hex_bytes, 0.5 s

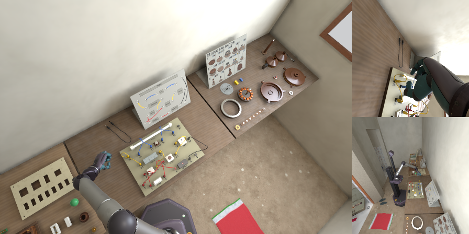R -282 1171 216, 54 83 15, -20 -5 98, 10, tips 18 29 106, 17 65 108, 7 44 74, -10 41 66, -21 39 60. Base. Camera 1323, 8 91 40, 100 -9 0

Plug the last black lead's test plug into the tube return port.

955A707C692EB2CA02E3E800800800800800800800800800800800800800800800800800800
